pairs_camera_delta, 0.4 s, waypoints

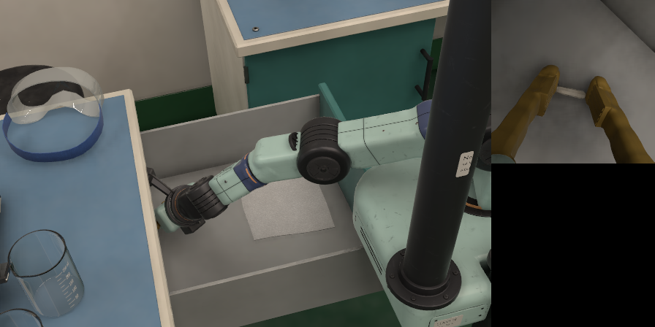R -156 95 1152, -45 19 87, 69 -55 47, 29. Camera 889, -7 -70 -71

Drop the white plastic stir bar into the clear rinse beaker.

position x=+6 y=-7 z=-11 grip=-9
